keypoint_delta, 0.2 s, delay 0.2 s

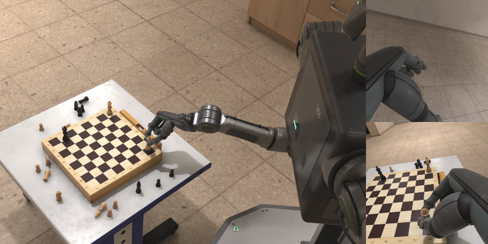R -17 1197 1133, -61 73 -30, -44 0 90, 1, tips 18 40 148, 19 66 149, 7 52 86, -11 49 76, -26 46 69. L -35 1017 276, -49 63 60, 71 -11 70, 114, tips 18 13 147, 25 -124 148, 5 -124 149, -15 -125 145, -33 -123 122. Camera 1699, 6 70 72, 100 -9 0

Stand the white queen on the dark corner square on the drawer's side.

R503511500499500504502500496t500502499i500498499m500500500r500500500l501500500 L500500500500500500500500500
